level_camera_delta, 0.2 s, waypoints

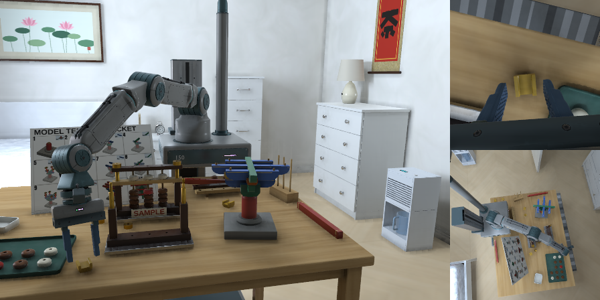R -330 416 808, 12 97 -19, -85 0 -52, 49. Base. Camera 1217, 0 20 98, 100 -1 0

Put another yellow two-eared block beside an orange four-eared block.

R500513500499500500502 B500500500
